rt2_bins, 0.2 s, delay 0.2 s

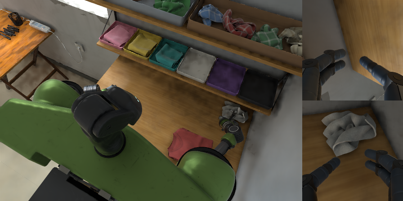R 662 -362 852, 66 -22 -72, -20 -97 12, 44, tips 0 -31 145, 12 29 146, -12 30 146. L 449 369 972, 80 -17 -57, -49 34 -80, 24, tips 0 21 145, 12 -20 146, -12 -20 147. Base. Camera -46 -136 2017, 45 22 -86, 46 -89 1

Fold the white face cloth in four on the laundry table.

0 131 128 125 130 128 126 166 128 128 128 128 128 128 128 128 128 128 128 128 128 128 128 205 128 128 128 128 128 128 128 128 128 128 128 128
